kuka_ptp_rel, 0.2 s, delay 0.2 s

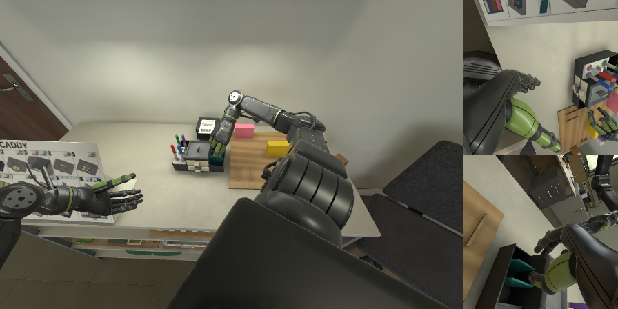R joints 10 69 -6 75 115 -95 -127, 377 -462 108, 31 21 -93, -34 93 10, 33, tips 15 23 124, 24 71 125, 7 71 125, -10 40 66, -21 39 60. L joints 63 10 -65 75 92 -72 110, 464 -144 182, -43 -88 -20, -28 -8 96, 96, tips 15 12 123, 21 -106 124, 4 -106 125, -13 -107 122, -28 -104 102. Torso joints 452. Base. Head -58 47. Camera 66 -71 620, 36 -58 -73, -85 -53 0

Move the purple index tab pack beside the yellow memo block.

R: PTP_REL {A1 -14.06, A2 -4.32, A3 17.53, A4 4.72, A5 -2.62, A6 3.99, A7 6.30}
R: GRIP(37.5)
L: PTP_REL {A1 0.08, A2 -0.01, A3 0.03, A4 0.00, A5 0.04, A6 -0.07, A7 0.05}
SET_torso({t1 -0.9})
